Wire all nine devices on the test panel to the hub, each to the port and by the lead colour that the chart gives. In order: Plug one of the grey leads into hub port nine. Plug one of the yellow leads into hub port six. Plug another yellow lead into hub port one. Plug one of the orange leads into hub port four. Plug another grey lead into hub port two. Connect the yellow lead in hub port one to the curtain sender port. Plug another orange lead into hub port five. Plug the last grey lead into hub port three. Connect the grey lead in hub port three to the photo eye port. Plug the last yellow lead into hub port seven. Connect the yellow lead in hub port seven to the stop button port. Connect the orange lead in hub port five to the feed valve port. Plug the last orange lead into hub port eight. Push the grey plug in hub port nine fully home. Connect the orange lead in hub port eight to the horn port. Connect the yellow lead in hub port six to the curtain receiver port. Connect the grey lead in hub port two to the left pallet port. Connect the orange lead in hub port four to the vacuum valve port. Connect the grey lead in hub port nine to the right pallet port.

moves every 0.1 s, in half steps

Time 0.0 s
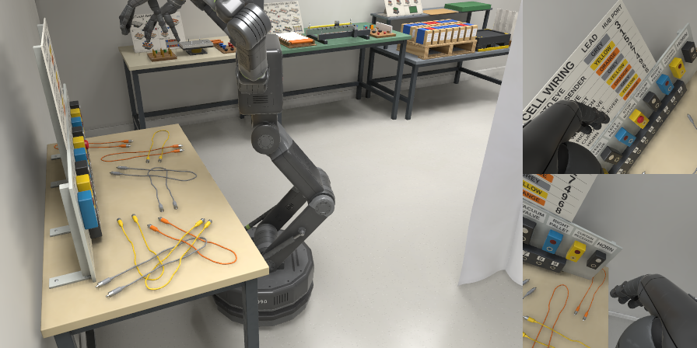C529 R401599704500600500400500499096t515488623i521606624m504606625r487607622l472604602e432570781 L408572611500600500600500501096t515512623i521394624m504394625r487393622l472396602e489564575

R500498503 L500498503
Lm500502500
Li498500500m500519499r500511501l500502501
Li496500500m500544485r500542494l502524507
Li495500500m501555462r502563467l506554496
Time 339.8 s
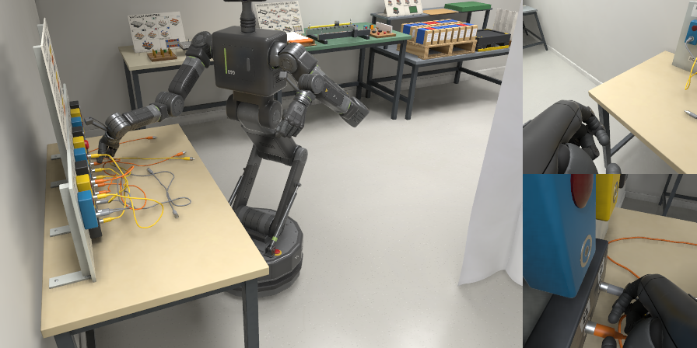C529 R332708653458587474472515595007t514530607i518560608m506545563r490543555l478542551e399669709 L509664613444583501504501600011t517472607i517434608m507457574r490459566l479460559e589669679

R533442545493496500500t502498500m500498507r500499505l500499504
R495452561487494499500t502500500m500499507r500499504l501499504
R451470565484492499500m500500505r500500507l501499506
R455492570484492499500t501501500m500501504r500499505
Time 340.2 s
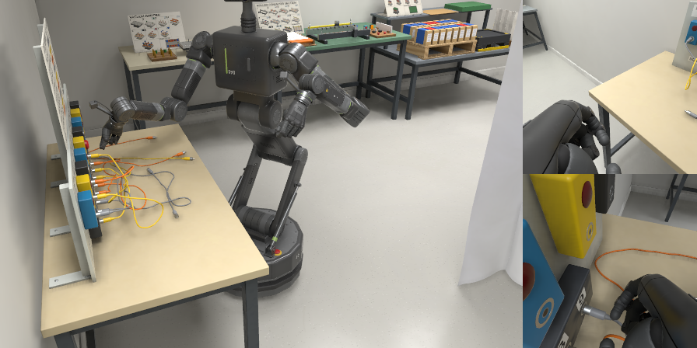C529 R333697664460585465468522592012t516527607i517566608m507543572r490541562l478540556e399678719 L509664613443582501504501600011t517472607i517434608m507457574r490459566l479460559e589669679

R487510564489492498500r500500504l500499504
R503526538494496499500l500500502e507534547
R499530513498498501500r500500501
R496522501
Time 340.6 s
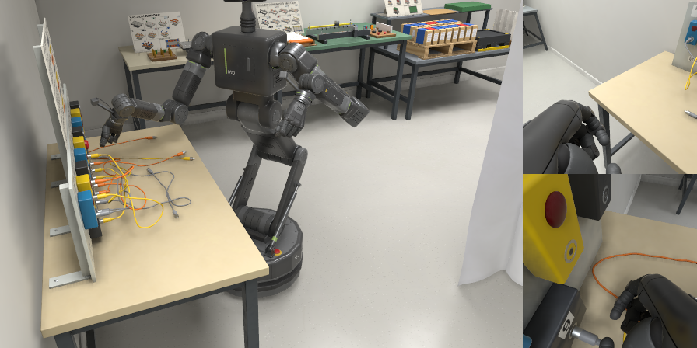C529 R331700672462583459465528589012t517528607i517566608m507544574r490541565l478539559e399685728 L509664614444583501504501600011t517472607i517434608m507457574r490459566l479460559e589669679

hold
hold
hold
hold
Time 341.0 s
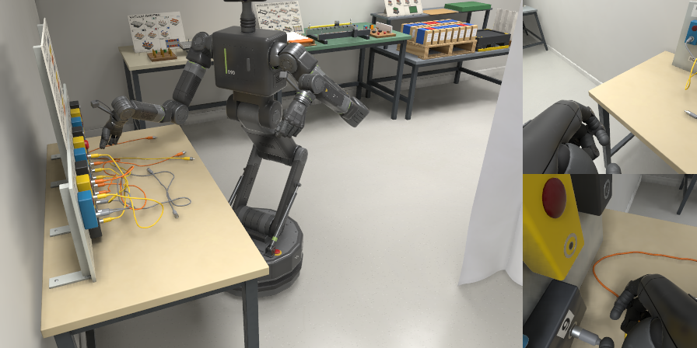C529 R331702672462583459464527589012t517528607i517566608m507544574r490540566l478539559e399685728 L509664613444583501504501600011t517472607i517434608m507457574r490459566l479460559e589669679

hold
R499500498
hold
hold
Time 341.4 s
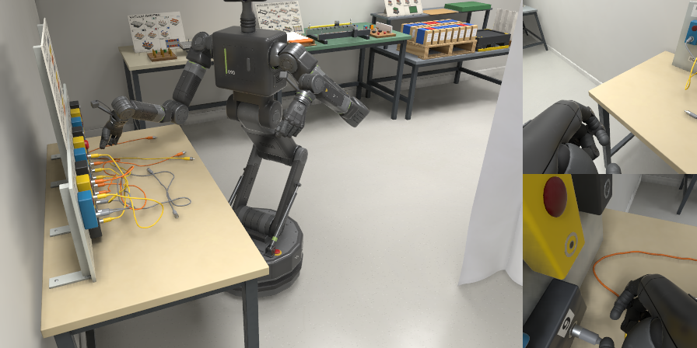C529 R331703671462583459464527589012t517528607i517566608m507544574r490540566l478539559e399685728 L509664613444583501504501600011t517472607i517434608m507457574r490459566l479460559e589669679

R498498501
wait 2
R497504500499500498500
R495512496
R491520491
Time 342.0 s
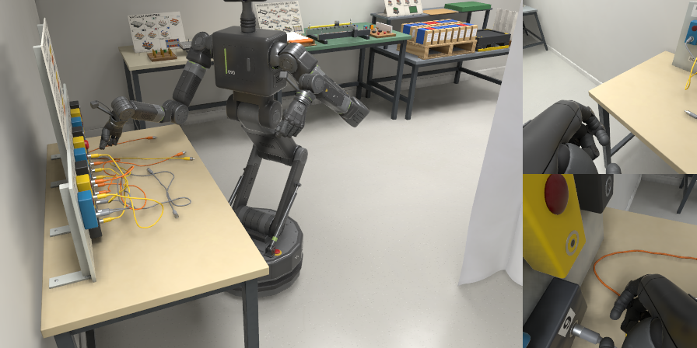C529 R330703671462583459464528589012t517528607i517566608m507544574r490540566l478539559e399685728 L509664613444583501504501600011t517472607i517434608m507457574r490459566l479460559e589669679

R489524488
R488526487499500498500
R487526489
R489522491
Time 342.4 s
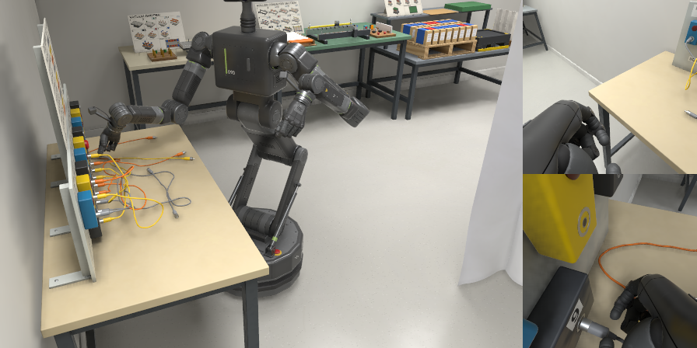C529 R328709668463583459465528589012t517528607i517566608m507544574r490540566l478539559e399684726 L509664613444583501504501600011t517472607i517434608m507457574r490459566l479460559e589669679

R490516493
R494510495
R496506498
R498504501
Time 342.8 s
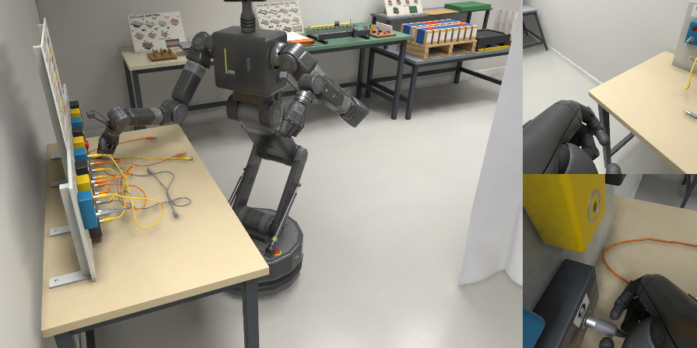C529 R327712667463583459465528589012t517528607i517566608m507544574r490540566l478539559e399683725 L509664613444583501504501600011t517472607i517434608m507457574r490459566l479460559e589669679

hold
R498500501
Rt501503500i501497500
Rt501505500i501495500
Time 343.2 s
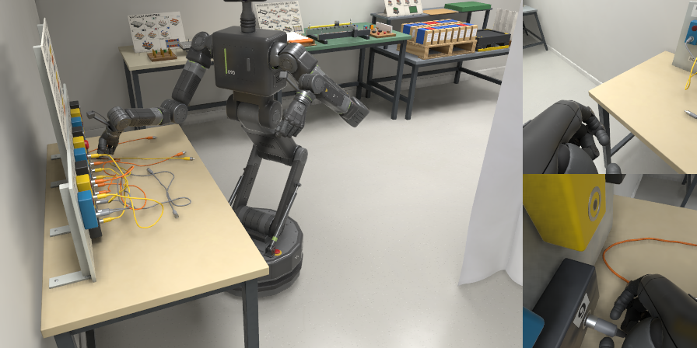C529 R327712667463583459465528589011t517529607i518565608m507544574r490540566l478539559e399683725 L509664613444583501504501600011t517472607i517434608m507457574r490459566l479460559e589669679

Ri500495500
Ri500495500
Rt500499500i501495500
Rt500496499i501494499
